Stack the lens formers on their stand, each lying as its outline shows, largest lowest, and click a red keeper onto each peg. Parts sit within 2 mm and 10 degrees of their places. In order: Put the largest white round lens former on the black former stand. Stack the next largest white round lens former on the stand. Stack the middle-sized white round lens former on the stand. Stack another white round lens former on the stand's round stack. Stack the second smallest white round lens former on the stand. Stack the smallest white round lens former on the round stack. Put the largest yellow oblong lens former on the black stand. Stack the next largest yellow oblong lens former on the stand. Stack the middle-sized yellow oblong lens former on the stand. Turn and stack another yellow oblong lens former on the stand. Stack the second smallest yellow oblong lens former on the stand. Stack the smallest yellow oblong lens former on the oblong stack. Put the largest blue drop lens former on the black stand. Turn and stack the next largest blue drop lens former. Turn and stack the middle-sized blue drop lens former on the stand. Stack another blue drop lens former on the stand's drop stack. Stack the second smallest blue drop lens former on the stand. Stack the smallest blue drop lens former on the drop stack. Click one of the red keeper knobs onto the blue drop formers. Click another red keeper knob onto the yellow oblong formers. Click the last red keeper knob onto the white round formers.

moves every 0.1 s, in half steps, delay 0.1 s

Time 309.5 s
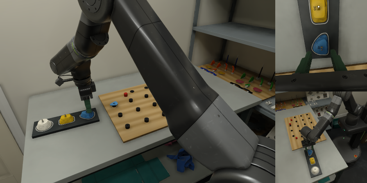C531 R445617405500600500459500591044e489503346

R560494539500472500500
R560504539500472500500
R558508537500470500500
R560510537500472500500
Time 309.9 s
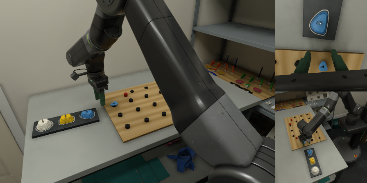C531 R458615414500600500441500581048e496501350

R556512537500478500500
R544510529500486500500
R529506518502494500503
R516502509502498500500
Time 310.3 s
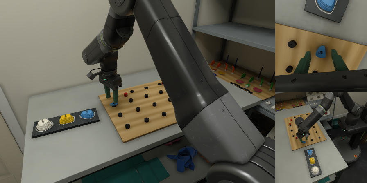C531 R470618422500600500428500569048e501502356

R506500502
R502500500500500500494
hold
hold
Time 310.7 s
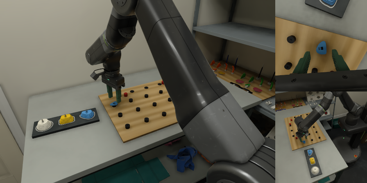C531 R471618423500600500428500569051e502502357

R500498498500500500504
hold
R502498498
hold
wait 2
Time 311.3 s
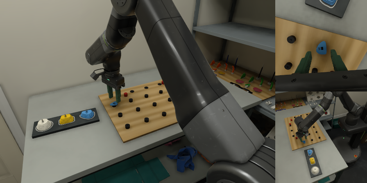C531 R471618423500600500428500569045e502502357

R500510498
R502522498
R502524500
R502518500
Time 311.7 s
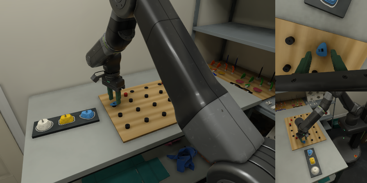C531 R471622423500600500428500569045e501504358

R502512498
R500508498
R500504498
hold
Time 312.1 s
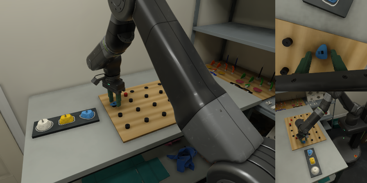C531 R471625423500600500428500569045e500505359

hold
R502498500500498500479
hold
hold
hold
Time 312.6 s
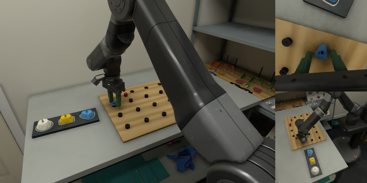C531 R471625423500600500427500568028e500505359

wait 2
R502496498500500500495
R502488498
R500476498
R498462496
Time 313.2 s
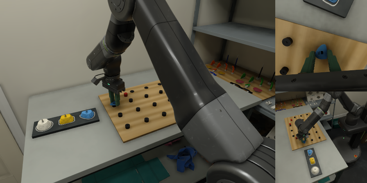C531 R471623423500600500427500568028e501504358

R492454492
R485464489
R481482485
R487494489
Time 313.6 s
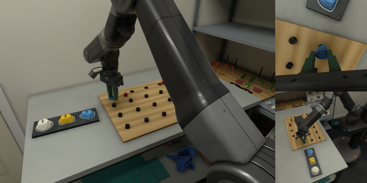C531 R469615422500600500427500568028e501501355

hold
hold
hold
R487496487500508500500
R469492476500514500500
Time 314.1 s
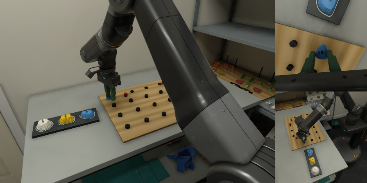C531 R467615420500600500428500569028e500500354

R458490468502522500500
R452492463500528500500
R450494463500530500500
R452498465500532500500
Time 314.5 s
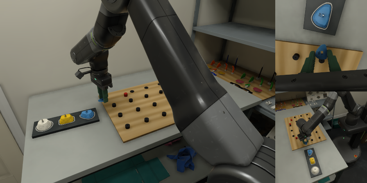C531 R457613413500600500441500581028e495500349

R450504463500530502500
R450508461500528502500
R460512470500518500500
R475514481500508500500
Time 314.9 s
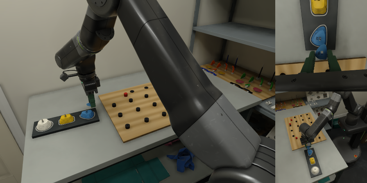C531 R445615406500600501461500592028e490502345

R489510489
hold
hold
hold
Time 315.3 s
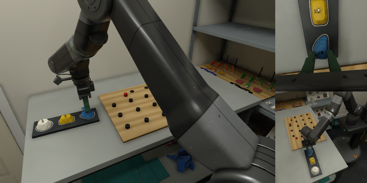C531 R443617404500600500462500593028e488503345

R502508500
R502516500
R502518500
R502518500
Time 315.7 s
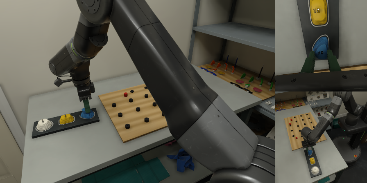C531 R443620404500600500462500593028e487504346

R502514500
R502508500500500500514
R502500498500500500513
R502498498
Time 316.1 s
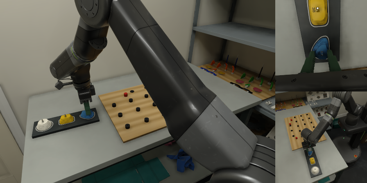C531 R443622404500600500462500593028e487505346

hold
hold
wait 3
R506480502
R511462511
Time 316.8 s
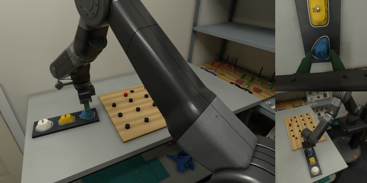C531 R443622404500600500462500593041e487505346

R530458530
R551468551500500500495
R564482566
R570494572
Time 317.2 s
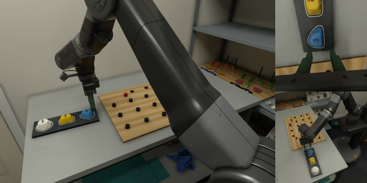C531 R449615411500600500462500593041e492502348

R572502572
R572502572
R572504572
R570508572
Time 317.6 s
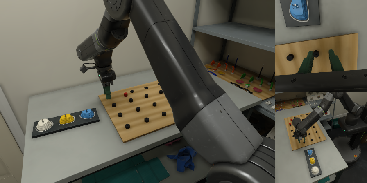C531 R466615429500600500462500593036e501506360

R566510568
R559512559
R544510545
R528508528
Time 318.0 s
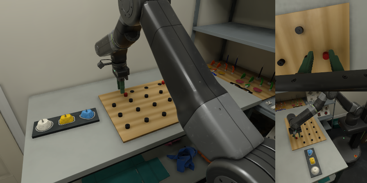C531 R480617443500600500462500593036e506511369

R513504511
R506500502
hold
hold
